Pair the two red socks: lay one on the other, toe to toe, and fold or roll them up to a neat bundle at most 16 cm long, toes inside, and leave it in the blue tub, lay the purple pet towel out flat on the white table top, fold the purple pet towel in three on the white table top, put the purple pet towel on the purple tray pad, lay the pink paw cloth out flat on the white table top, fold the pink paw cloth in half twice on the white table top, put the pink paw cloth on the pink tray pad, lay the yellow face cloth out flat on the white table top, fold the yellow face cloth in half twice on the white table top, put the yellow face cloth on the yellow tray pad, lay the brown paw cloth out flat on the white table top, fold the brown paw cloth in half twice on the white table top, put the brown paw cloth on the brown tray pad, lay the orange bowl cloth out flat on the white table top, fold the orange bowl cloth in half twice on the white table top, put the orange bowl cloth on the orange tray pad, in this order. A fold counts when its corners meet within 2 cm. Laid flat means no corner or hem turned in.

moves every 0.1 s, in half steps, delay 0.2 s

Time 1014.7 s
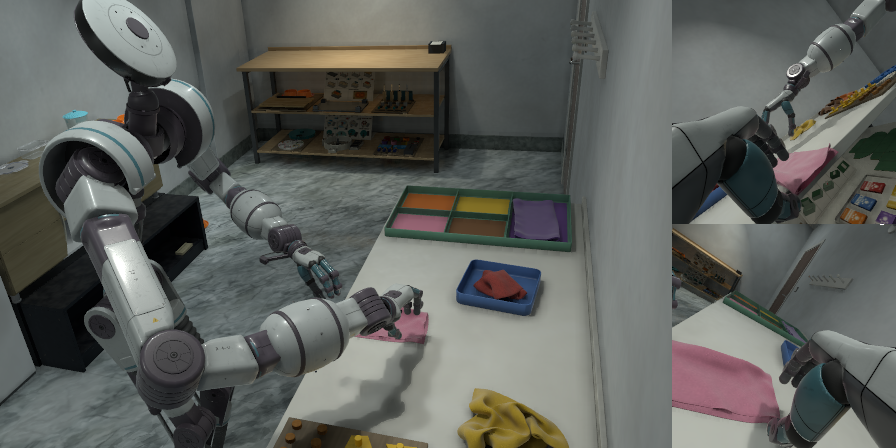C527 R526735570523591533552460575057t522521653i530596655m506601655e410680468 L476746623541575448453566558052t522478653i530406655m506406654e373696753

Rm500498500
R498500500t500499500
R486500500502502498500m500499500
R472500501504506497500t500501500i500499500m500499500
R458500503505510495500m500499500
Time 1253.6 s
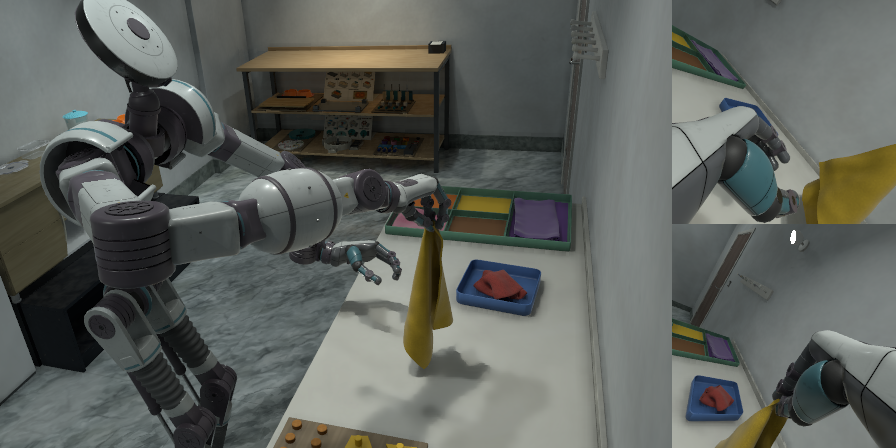C527 R544655555539588526573453549000t519549654i530562655m505562653e417605454 L518714595554526420417500444041t521473653i530411655m506412654e443692733

hold
hold
hold
hold
hold
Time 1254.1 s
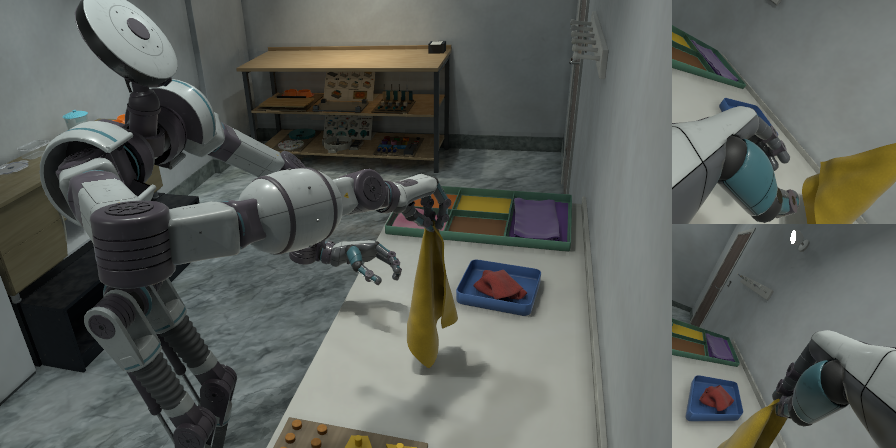C527 R544655555539588526573453549000t519549654i530562655m505562653e417605454 L518714595554526420417500444041t521473653i530411655m506412654e443692733

hold
hold
hold
hold
hold
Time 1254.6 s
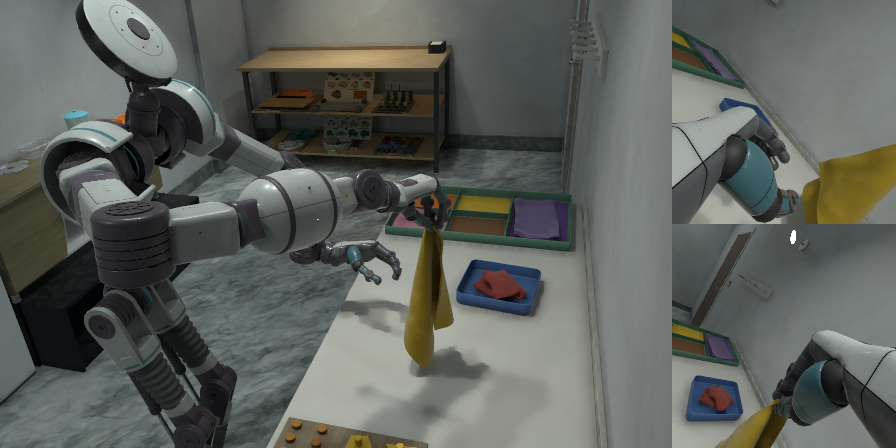C527 R544655555539588526573453549000t519549654i530562655m505562653e417605454 L518714595554526420417500444041t521473653i530411655m506412654e443692733

hold
hold
hold
hold
hold
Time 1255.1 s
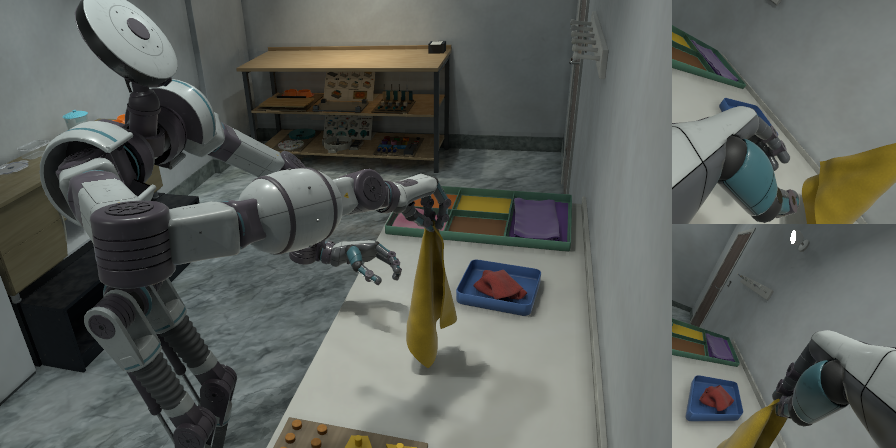C527 R544655555539588526573453549000t519549654i530562655m505562653e417605454 L518714595554526420417500444041t521473653i530411655m506412654e443692733

hold
hold
hold
hold
hold
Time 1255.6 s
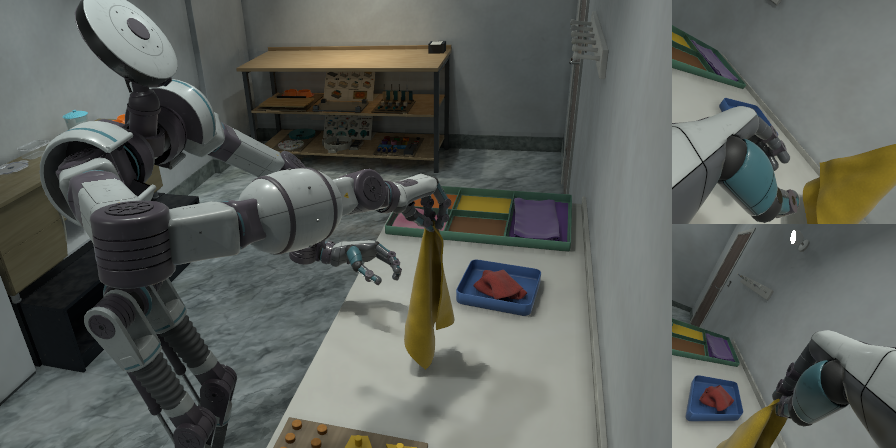C527 R544655555539588526573453549000t519549654i530562655m505562653e417605454 L518714595554526420417500444041t521473653i530411655m506412654e443692733

hold
hold
hold
hold
hold
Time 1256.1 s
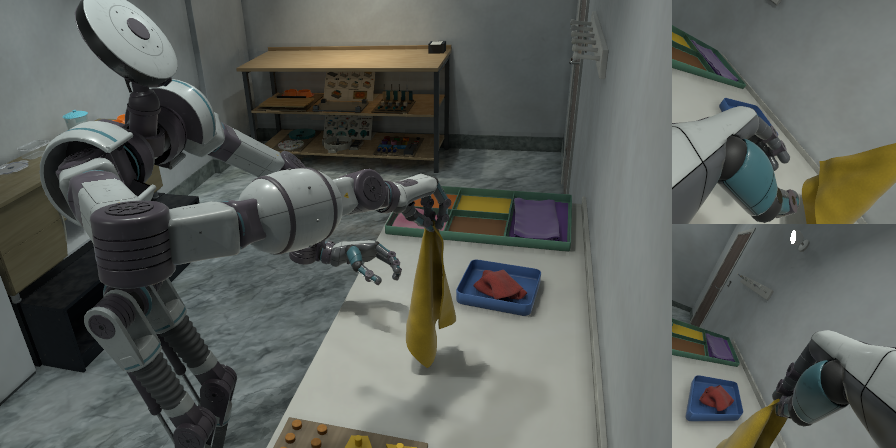C527 R544655555539588526573453549000t519549654i530562655m505562653e417605454 L518714595554526420417500444041t521473653i530411655m506412654e443692733

hold
hold
hold
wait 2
R500500500498494500500
R500500500498488500500
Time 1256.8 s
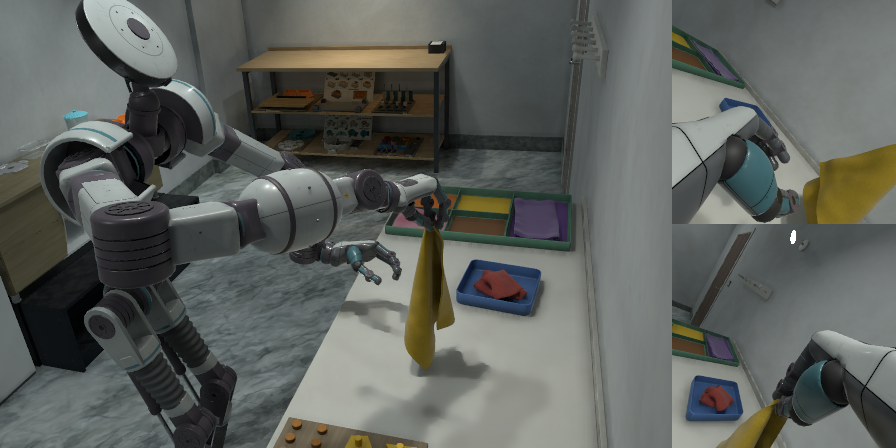C527 R544655555539588526573453549000t519549654i530562655m505562653e417605454 L518714595554526420417500444041t521473653i530411655m506412654e443692733

R502498498498484500500
R502500498500482502500e504520499
R502500498500480502500
R504504497498474502500
R504500497498470500500
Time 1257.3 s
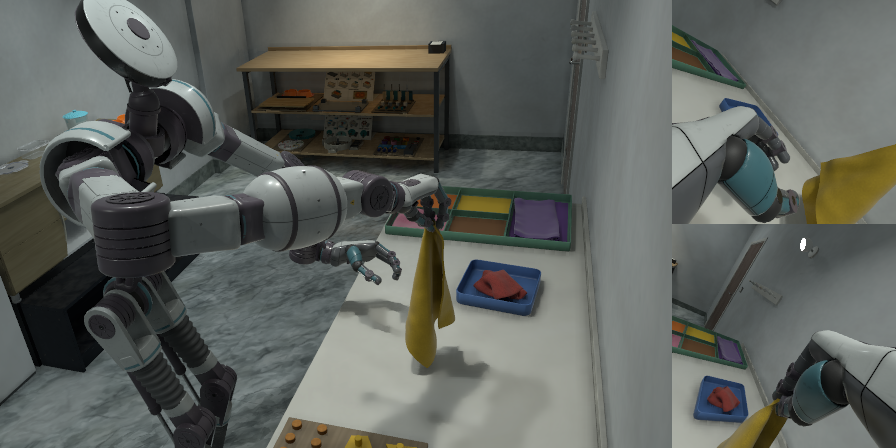C527 R544655555535589530567454558000t519549654i530562655m505562653e418607454 L518714595554526420417500444041t521473653i530411655m506412654e443692733

R502500500500470500500
R502498500500470500500
R502498500500470500500
R502500500498470502500
R502502500498470502500e532522523
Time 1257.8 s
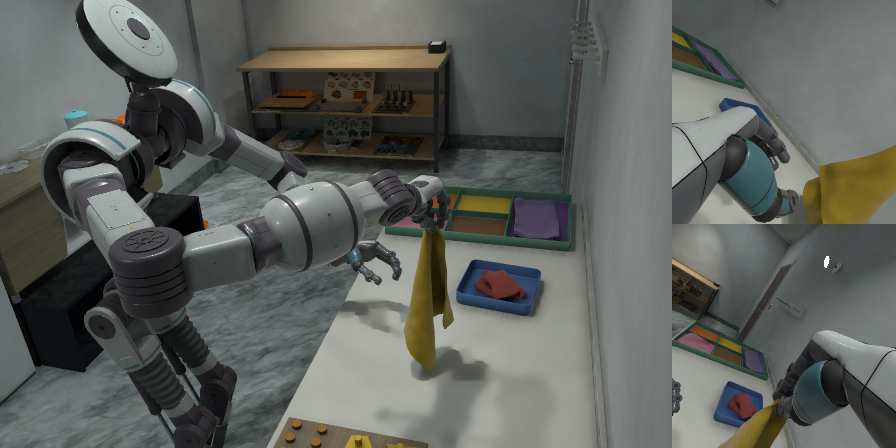C527 R544655554526589537550455574000t518549654i530562655m505562654e423622456 L518714595554526420417500444041t521473653i530411655m506412654e443692733

R504500501498470502500
R504500499500470502500
R504500499498470500500
R504502499498470500500e540504530
R504500501498470500500
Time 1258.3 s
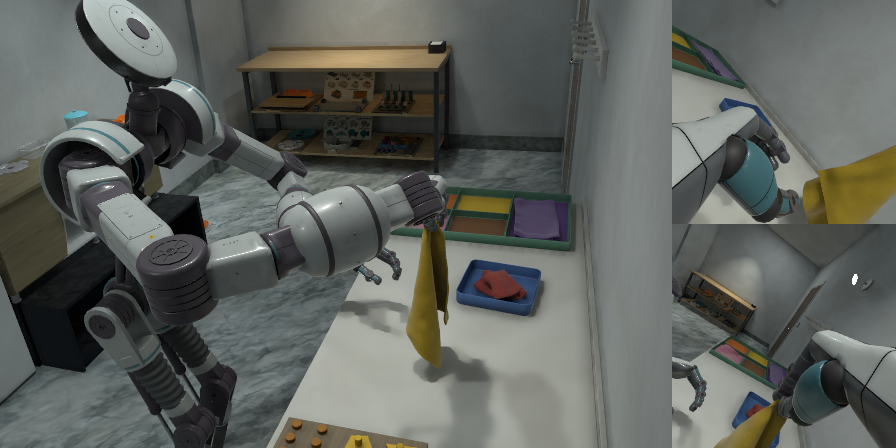C527 R544655554514590542528455585000t518549654i530561655m505562654e432628463 L518714595554526420417500444041t521473653i530411655m506412654e443692733

R504502501496470503500
R505500503496470503500
R505500503496472501500
R505502503496472501500
R504500501496470501500e545490547
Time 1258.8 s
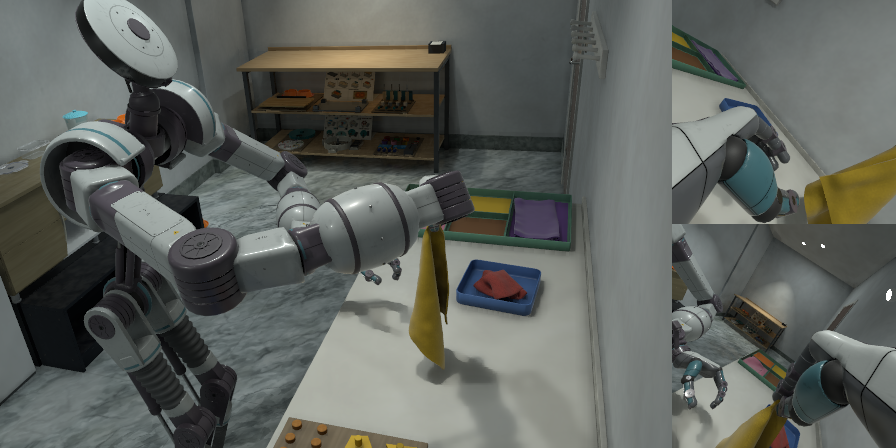C527 R544655555502590543504457590000t518549654i530561654m505562654e443629472 L518714595554526420417500444041t521473653i530411655m506412654e443692733

R507500503496470501500
R507500503496470501500
R507502503496470503500
R507500503496472501500
R505500505496478501500
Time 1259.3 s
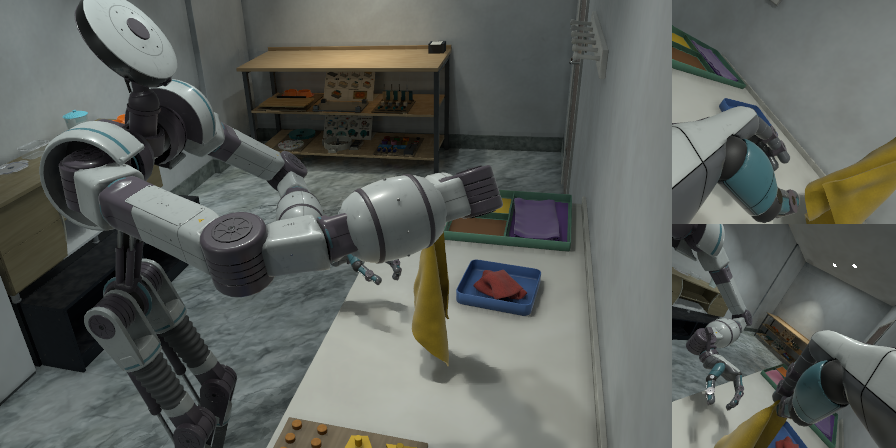C527 R545655555492591541480458589000t517549653i530561654m505562654e454628485 L518714595554526420417500444041t521473653i530411655m506412654e443692733

R503500504496482501500
R502500502496488501500
Re508488513
hold
hold
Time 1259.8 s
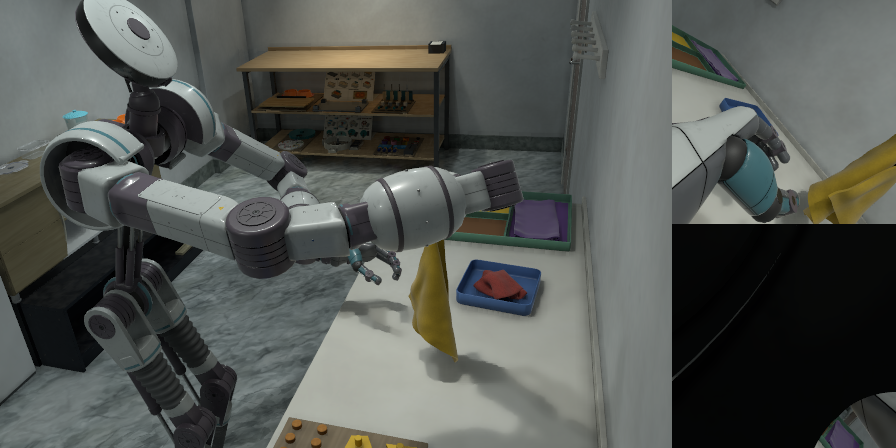C527 R546655556485591538466459585000t517549653i530560654m505563654e460626493 L518714595554526420417500444041t521473653i530411655m506412654e443692733

hold
hold
hold
hold
hold
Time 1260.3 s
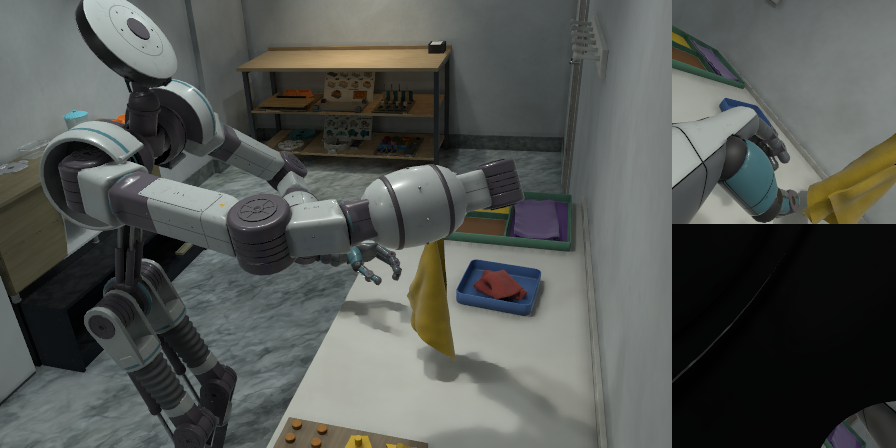C527 R546655556485591537466460585000t517549653i530560654m505563654e460625493 L518714595554526420417500444041t521473653i530411655m506412654e443692733

hold
hold
hold
hold
hold
